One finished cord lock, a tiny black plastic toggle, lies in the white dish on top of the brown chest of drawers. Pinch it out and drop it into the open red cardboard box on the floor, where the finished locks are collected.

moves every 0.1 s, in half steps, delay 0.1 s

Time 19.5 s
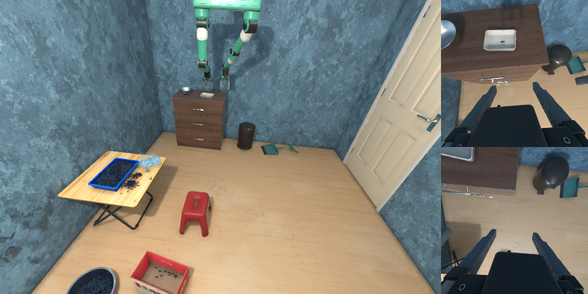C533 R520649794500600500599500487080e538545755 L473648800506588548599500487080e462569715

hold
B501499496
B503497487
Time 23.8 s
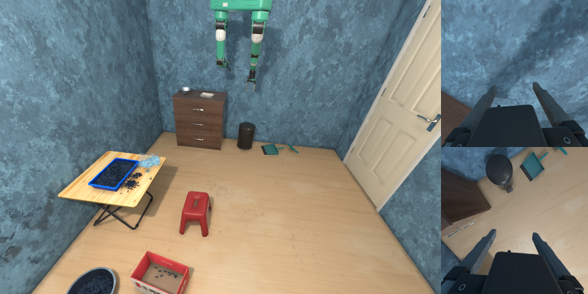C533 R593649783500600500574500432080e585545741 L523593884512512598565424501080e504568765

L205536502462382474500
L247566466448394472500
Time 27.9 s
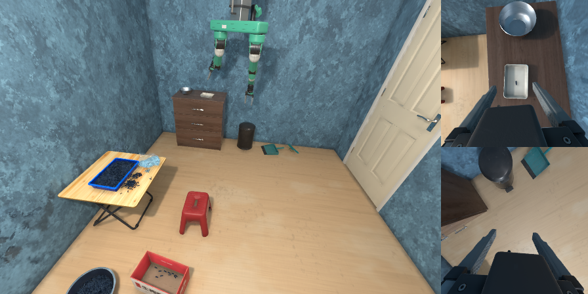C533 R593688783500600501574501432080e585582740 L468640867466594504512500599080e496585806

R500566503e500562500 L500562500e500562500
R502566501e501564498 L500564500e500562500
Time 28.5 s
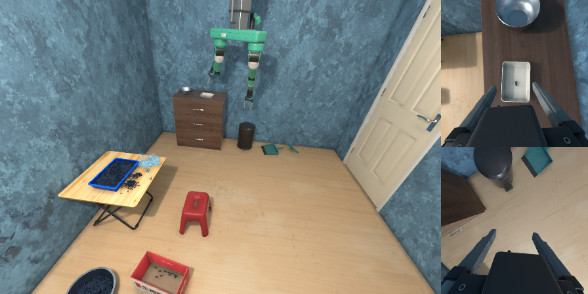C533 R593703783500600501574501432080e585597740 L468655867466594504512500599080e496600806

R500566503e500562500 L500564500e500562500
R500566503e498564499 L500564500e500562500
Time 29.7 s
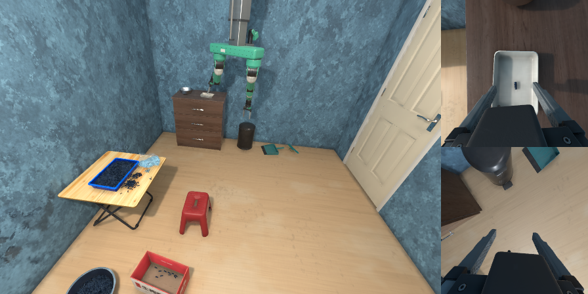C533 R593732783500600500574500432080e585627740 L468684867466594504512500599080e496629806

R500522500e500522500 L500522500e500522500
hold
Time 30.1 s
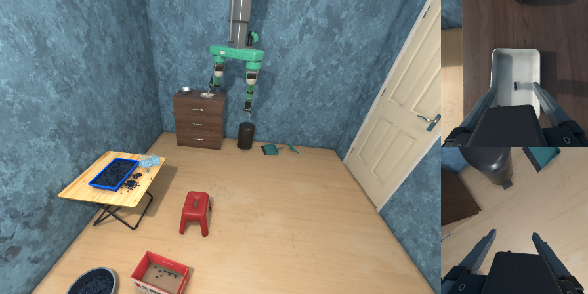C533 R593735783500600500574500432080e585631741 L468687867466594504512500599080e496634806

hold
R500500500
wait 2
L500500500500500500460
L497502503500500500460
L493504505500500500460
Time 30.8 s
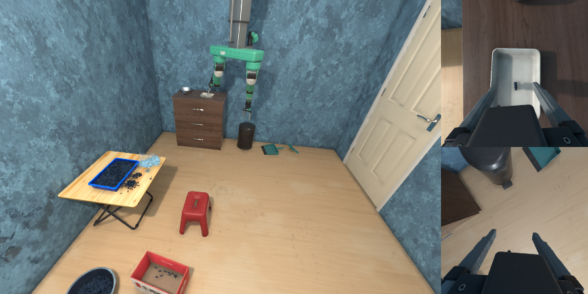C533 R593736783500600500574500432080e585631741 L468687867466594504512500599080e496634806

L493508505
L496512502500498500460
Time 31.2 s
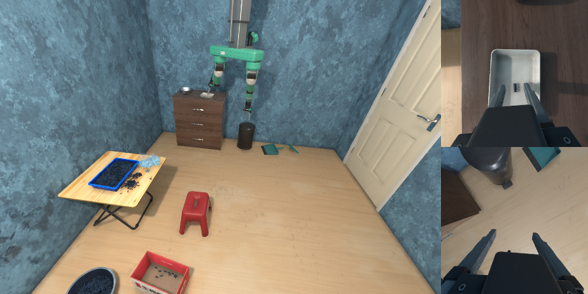C533 R593736783500600500574500432080e585631741 L468688868466594504511500599040e496634807

L500516500
L500516500500498500500
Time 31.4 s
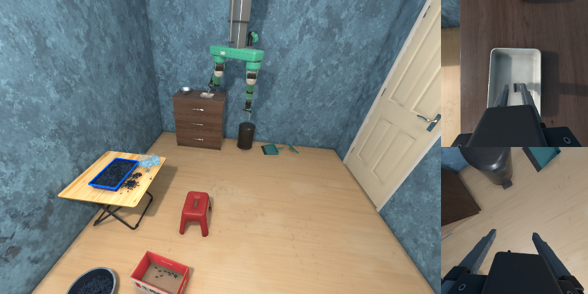C533 R593736783500600500574500432080e585631741 L468690868466594503511500599025e496633807

L500516500
L502516501
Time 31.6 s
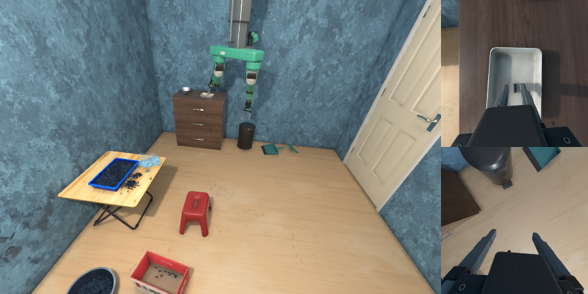C533 R593736783500600500574500432080e585631741 L468691868466594503510501599025e496633807

L502516501
L500516500
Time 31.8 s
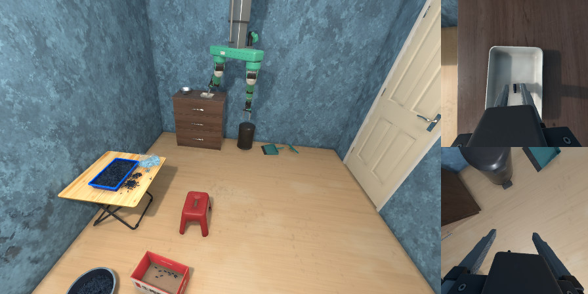C533 R593736783500600500574500432080e585631741 L468692868466594503510500599025e496633807

L500516500
L500514500
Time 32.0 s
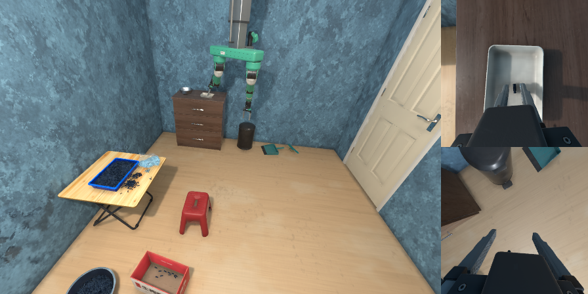C533 R593736783500600500574500432080e585631741 L468693868466594503510500599025e496633807

L500514500
L500512500
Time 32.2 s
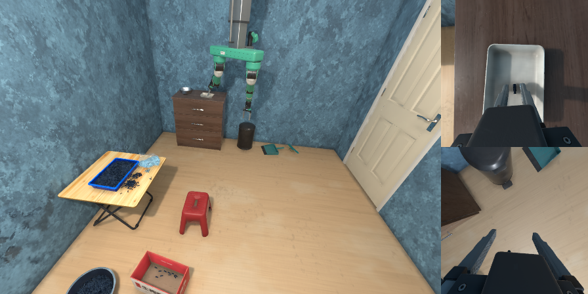C533 R593736783500600500574500432080e585631741 L468695868466594503510501600025e496633807

L500512500
L500512500
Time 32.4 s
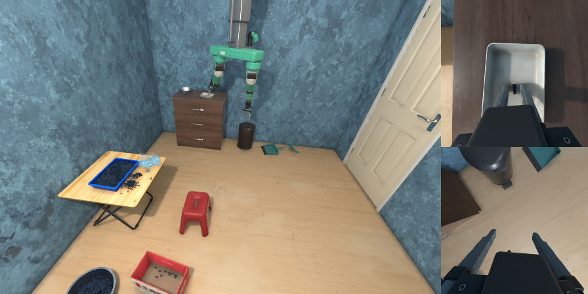C533 R593736783500600500574500432080e585631741 L468695868466594503510500599024e496633807

L500500500
hold
hold
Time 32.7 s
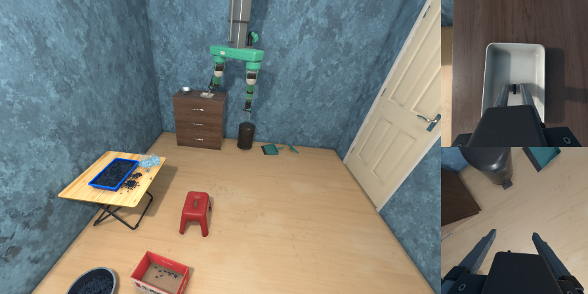C533 R593736783500600500574500432080e585631741 L468695868466594503510500599024e496633807

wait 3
L498498499
L498498499500498500482
hold
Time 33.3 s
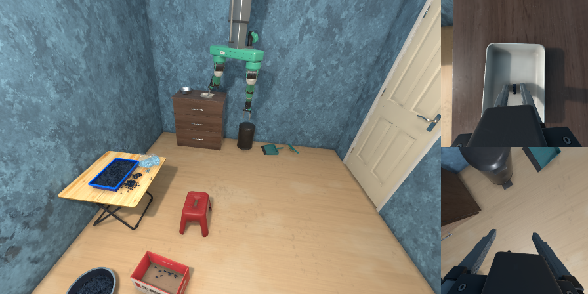C533 R593736783500600500574500432080e585631741 L468695868466594503510500599025e496633807

L500498500
hold
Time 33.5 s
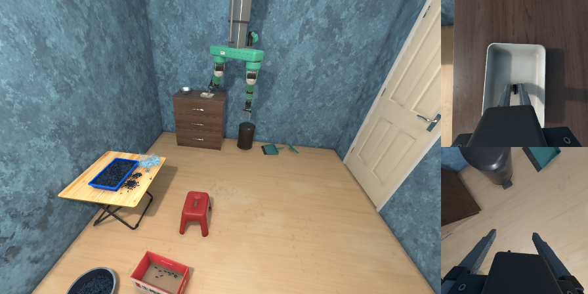C533 R593736783500600500574500432080e585631741 L467695868466594503509500600009e496633807

L500500500500500500497
L500500500
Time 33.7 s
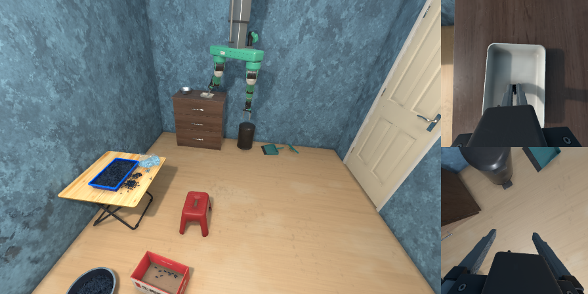C533 R593736783500600500574500432080e585631741 L468695868466594503509500600007e496633807

L500498500
L500488500
L501474498501500498500
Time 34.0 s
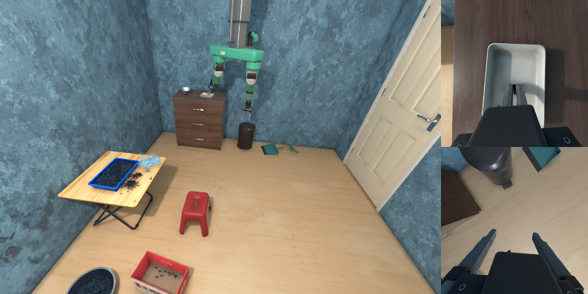C533 R593736783500600500574500432080e585631741 L467695868466594503509500600006e496633807

L501448496508500499500
L503426490517500501500
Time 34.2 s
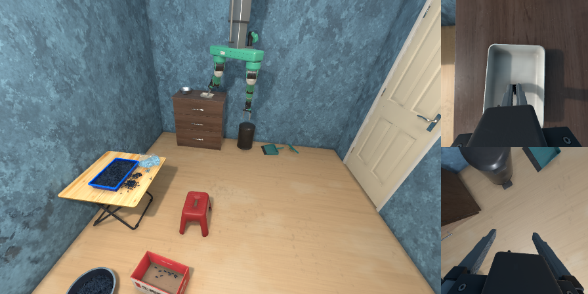C533 R593736783500600500574500432080e585631741 L468694868466594503509500600006e496633807

L507410470527500502500
L514402446534500503500
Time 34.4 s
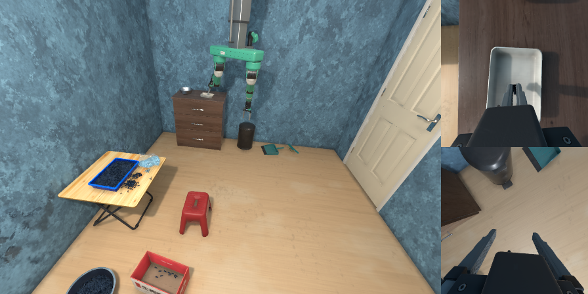C533 R593736783500600500574500432080e585631741 L468688868466594506509497600006e496635805

L522412417536500504500
L527428395536500504500
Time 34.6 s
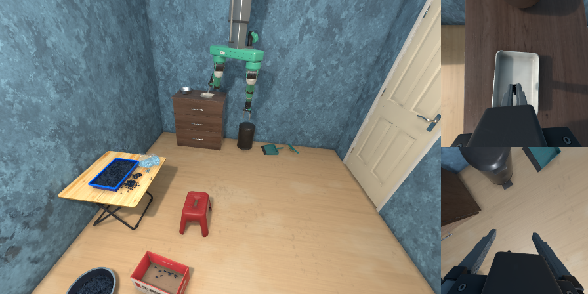C533 R593736783500600500574500432080e585631741 L469681865466593515509488599006e497640799

L530450389531500503500
L526470394526500500500
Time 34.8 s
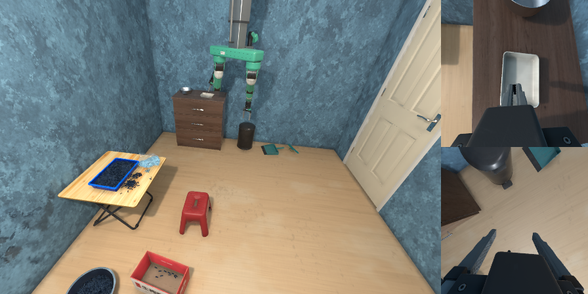C533 R593736783500600500574500432080e585631741 L471674858465590524510478597006e498646790

L519484424517500501500
L510494456
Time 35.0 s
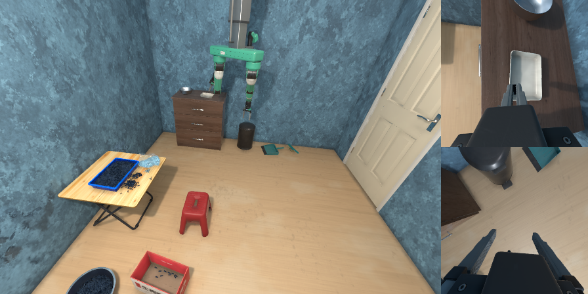C533 R593736783500600500574500432080e585631741 L473671849465588532510470595006e499650781

hold
hold
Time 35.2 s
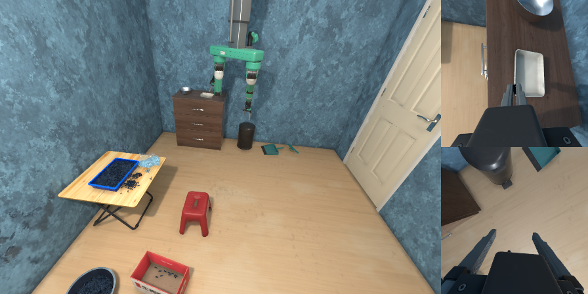C533 R593736783500600500574500432080e585631741 L474670844464587535511466594006e500652775

hold
hold
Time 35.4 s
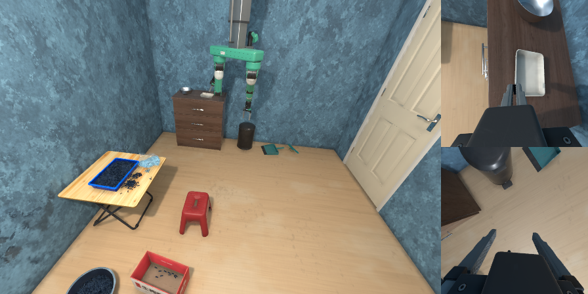C533 R593736783500600500574500432080e585631741 L474670844464586535510466593006e500652775

hold
B497499501
B493498502
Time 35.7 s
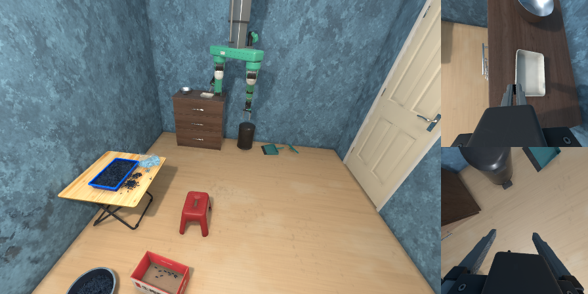C533 R593736783500600500574500432080e585631741 L474670843464586535510466594006e500652775

B489497503
B485496505
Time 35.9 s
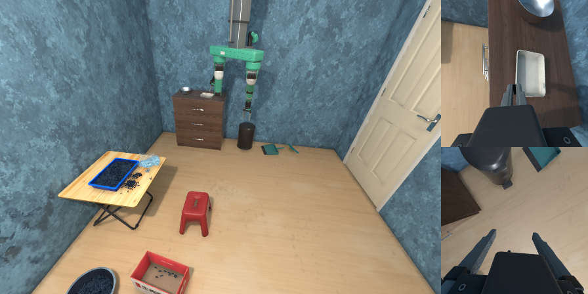C533 R593735783500600500574500432080e585631740 L474670842464586535510466594006e500652774

B481495506
B478494507
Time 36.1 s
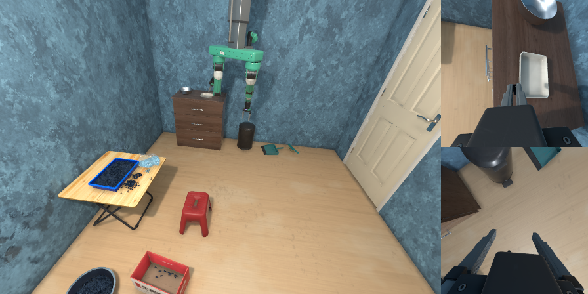C533 R591736780500600500574500433080e583631737 L471670839464586535509466594006e498652771

B474493508
B471492510
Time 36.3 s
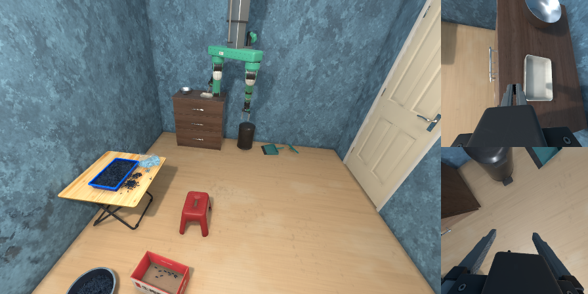C533 R588736776500600500575500434080e581631734 L468670834463586534509466594006e495652766

B467491511
B463490512
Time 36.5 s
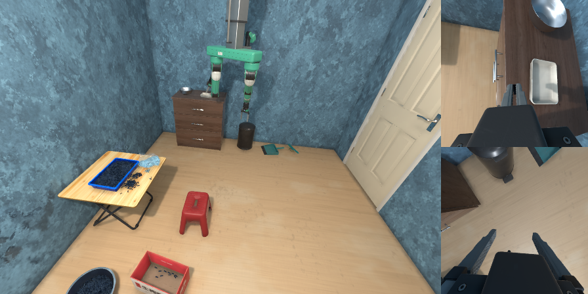C533 R584735772500600500576500435080e578631729 L464670828463586534507466594006e492652760

B460490512
B457489513
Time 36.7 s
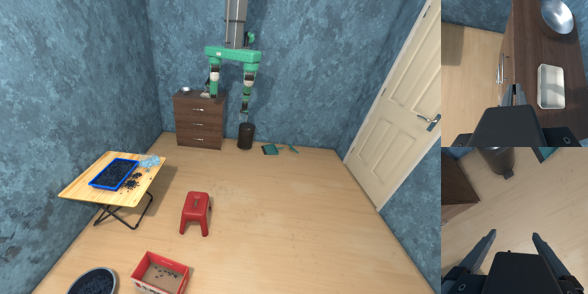C533 R580735766500600500577500436080e574631722 L458670820463586533506466594006e487652752

B454487515
B451486516
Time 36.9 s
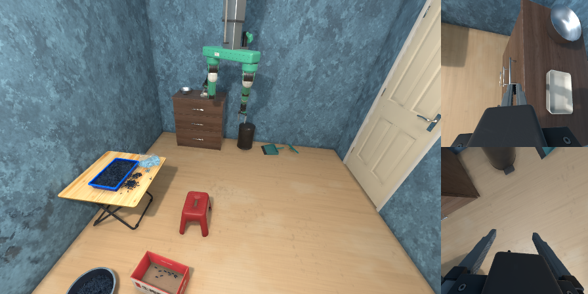C533 R575736758500600500578500437080e570631715 L452670810462586533504466594006e482652743

L500500497 B448485517
B445485517
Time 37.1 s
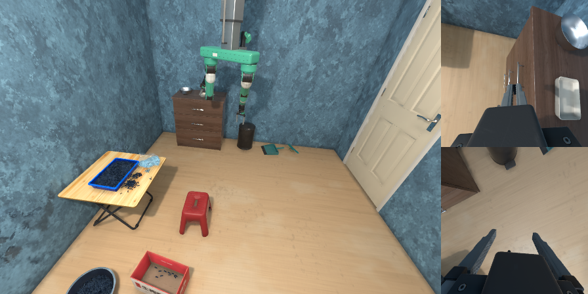C533 R569736750500600500579500439080e565631706 L445670799461587532502466594006e477652733

B442484518
B440484519
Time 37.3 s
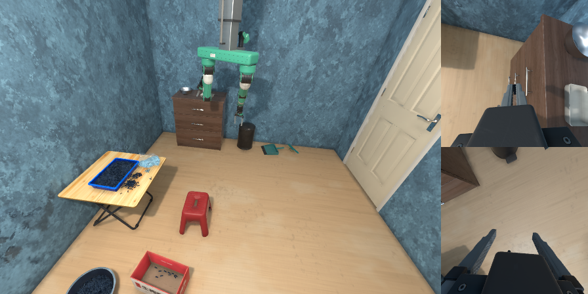C533 R563735740500600500581500441080e560631697 L438670786460586531499466594006e471652721

B437483520
B435482521
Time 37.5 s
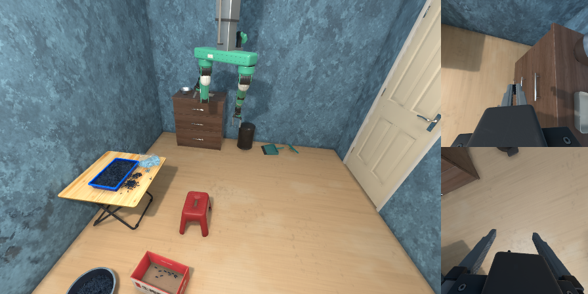C533 R556736729500600500583500444080e554631686 L430670771460587530497466594006e465652707

B433481522
B432480522
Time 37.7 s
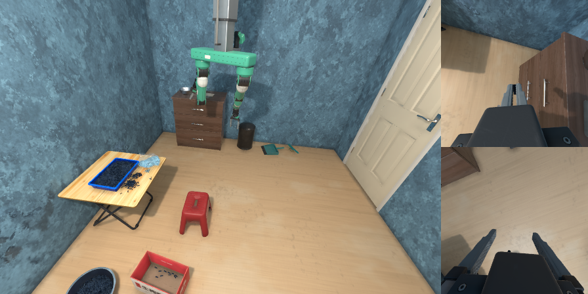C533 R549735717500600500584500446080e549631674 L422670756459586528494466594006e459652693

B430480522
B429480523
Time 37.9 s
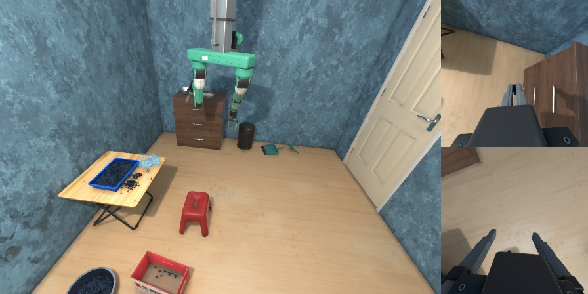C533 R543736704500600500586500449080e544631661 L414670739458587527491466594006e453652677

B427480523
B426479524
